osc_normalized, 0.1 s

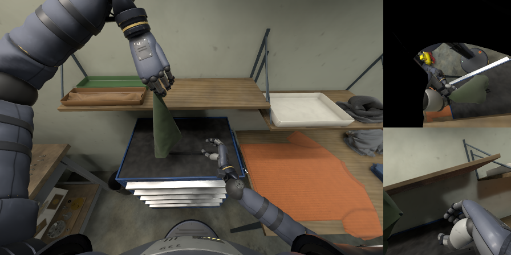R 471 -71 1118, 61 67 -41, 79 -47 39, 37, tips 15 21 124, 21 73 125, 4 73 125, -13 73 122, -28 75 109. L 469 100 1431, 36 -13 -92, 90 32 31, 0, tips 11 -42 125, 20 -49 125, 5 -53 126, -13 -47 122, -27 -49 109. Base. Head 0 49. Camera 128 0 1646, 66 0 -75, 0 -100 0

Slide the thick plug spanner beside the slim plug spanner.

[0.008, -0.027, -0.025, -0.073, 0.047, 0.016, 0.23, 0.000, 0.000, 0.000, 0.000, 0.000, 0.000, 0.000, 0.000, 0.000, 0.000, 0.000, 0.000, 0.000, 0.000, 0.000, 0.000, 0.032, 0.000, -0.006, 0.000, 0.011, 1.00, 0.000, 0.000, 0.000, 0.000, 0.000, 0.000, 0.000, 0.000, 0.000, 0.000, 0.000, 0.000, 0.000, 0.000, 0.000, 0.000, 0.000, 0.000, 0.000, 0.000]
